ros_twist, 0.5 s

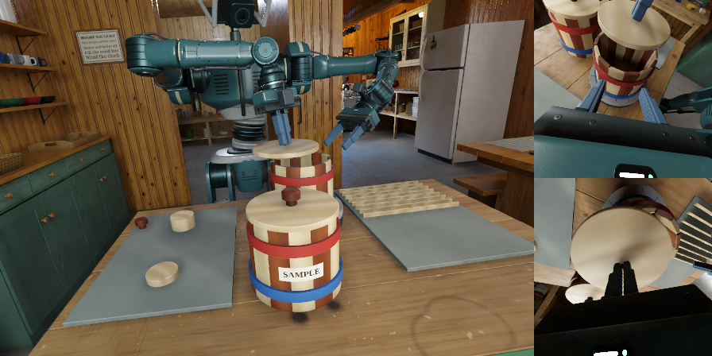R 457 89 232, 18 13 -98, -58 82 0, 5. L 388 245 194, 35 -74 -58, -91 -42 0, 60. Base. Camera 1155 -17 372, -95 7 -32, 10 99 -8

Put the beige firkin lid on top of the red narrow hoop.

right_twist: {linear: {x: -0.027, y: 0.069, z: -0.007}, angular: {x: 0.00, y: -0.01, z: 0.15}}
right_gripper: {position: 0.000}
left_twist: {linear: {x: 0.000, y: 0.000, z: 0.000}, angular: {x: 0.00, y: 0.00, z: 0.00}}
left_gripper: {position: 0.060}
cmd_vel: {linear: {x: 0.000, y: 0.000}, angular: {z: 0.000}}
